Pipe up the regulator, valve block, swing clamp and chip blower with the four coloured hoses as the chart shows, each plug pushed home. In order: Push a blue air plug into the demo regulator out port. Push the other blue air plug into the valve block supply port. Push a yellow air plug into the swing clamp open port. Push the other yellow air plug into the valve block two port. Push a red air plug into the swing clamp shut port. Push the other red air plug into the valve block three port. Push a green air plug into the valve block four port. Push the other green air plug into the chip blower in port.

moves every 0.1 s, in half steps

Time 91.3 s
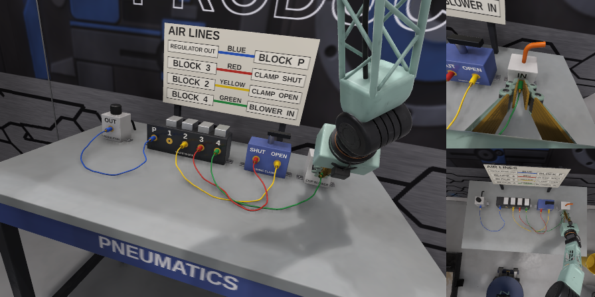C523 R585579416520564575597500475013e511432308

hold
hold
R499500496502500500513
hold
hold
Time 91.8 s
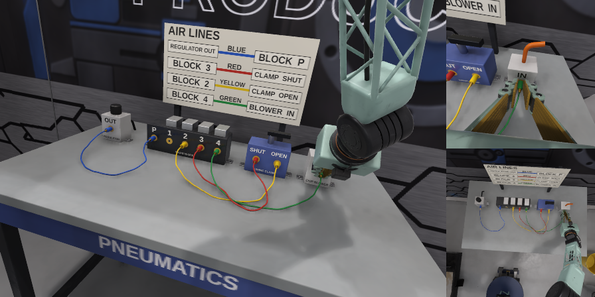C523 R585579415519563575597500475023e511432307

R498498500498500500500
R498500500
hold
hold
hold
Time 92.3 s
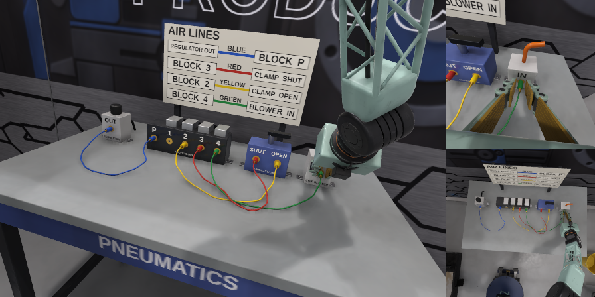C523 R585579415519564575597500475027e511432307

R498486490
R496468476500500500533
R491446463
R488436458
R487430454
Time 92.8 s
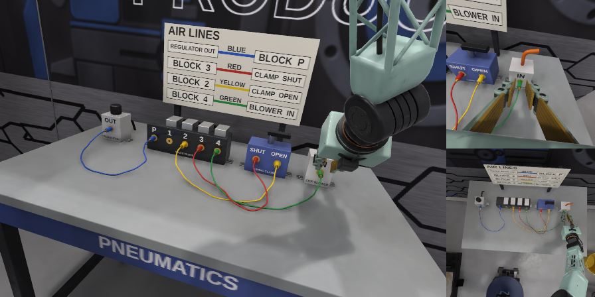C523 R583568408520563575597499474036e509421302

R487430452
R486430450
R487432452
R488438458
R491446463
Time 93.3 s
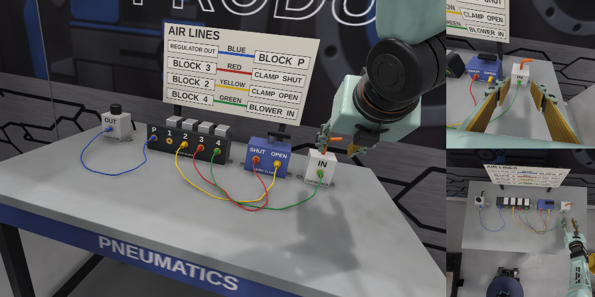C523 R579550395521563575597499474060e503403291

R493462475
R495478485498498502500
R499492494
R500496498
hold
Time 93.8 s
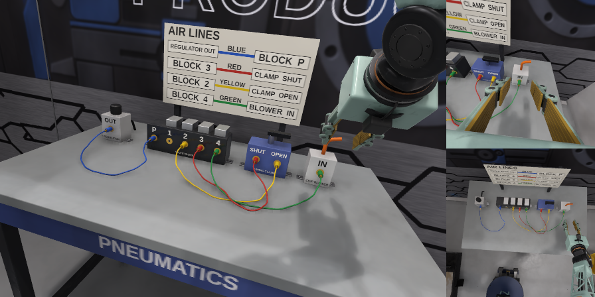C523 R578544391519564574597500475060e500398287

hold
hold
hold
hold
hold
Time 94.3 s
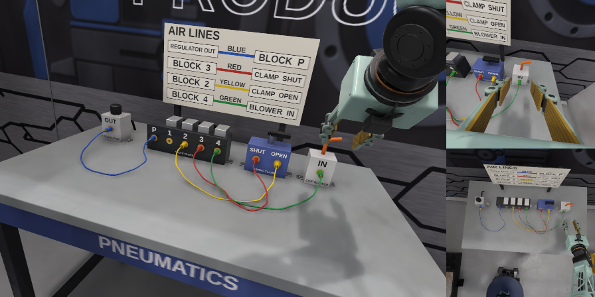C523 R578544391519564574597500475060e501398287

hold
hold
hold
hold
hold
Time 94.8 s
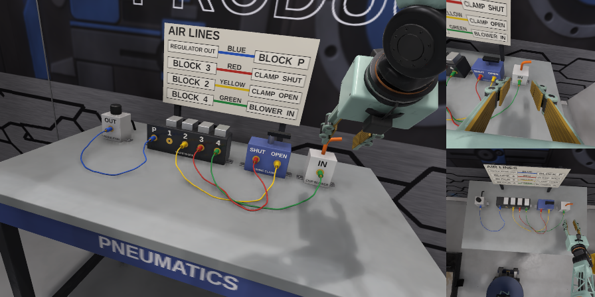C523 R578544391519564574597500475060e501398287

done
